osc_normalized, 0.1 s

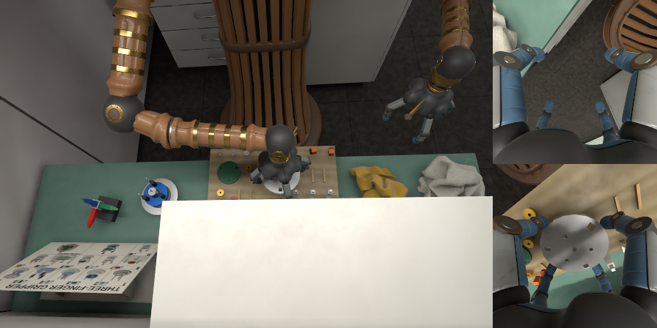R 532 51 84, 1 0 -100, 96 26 1, 127, tips 0 -76 179, 75 0 179, -1 71 179, -72 -1 179. L 340 500 109, 0 0 -100, -1 -100 0, 150, tips 0 85 179, 85 0 179, 0 -84 179, -84 0 179. Base. Camera 861 50 1125, -33 -10 -94, -1 99 -10

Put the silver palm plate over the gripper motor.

[0.003, -0.002, 0.056, 0.000, 0.000, 0.000, -0.15, 0.000, 0.000, 0.000, 0.000, 0.000, 0.000, 0.000, 0.000, 0.000, 0.000, 0.000, 0.000, 0.000, 0.000, 0.000, 0.000, 0.000, 0.000, -0.54, 0.000, 0.000, 0.000, 0.000, 0.000, 0.000, 0.000, 0.000, 0.000, 0.000, 0.000, 0.000, 0.000, 0.000, 0.000]
